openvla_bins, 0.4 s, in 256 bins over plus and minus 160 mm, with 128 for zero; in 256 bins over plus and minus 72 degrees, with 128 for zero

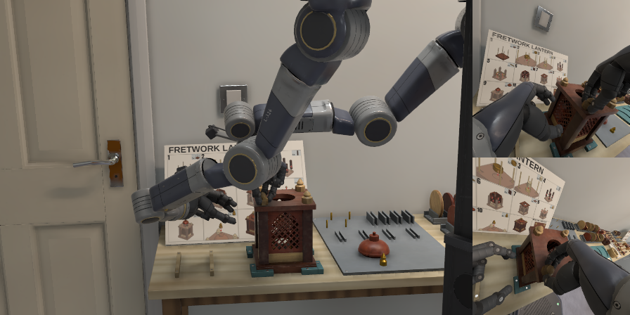R 66 98 1406, 2 98 22, 59 -18 78, 17, tips 15 29 124, 25 62 125, 6 62 124, -10 43 56, -22 42 51. L -15 138 1430, 87 43 23, 4 42 -91, 51, tips 15 -14 125, 24 -80 126, 6 -80 126, -10 -40 66, -21 -39 59. Base. Camera 581, -3 -98 -21

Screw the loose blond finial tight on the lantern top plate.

127 129 129 127 102 122 60 124 110 133 130 139 131 128 136 130 128 128 128 128 128 128 128 128 128 128 128 128 136 128 128 128 128 128 128 128 128 128 128 128 128 128 128 128 128 128 128
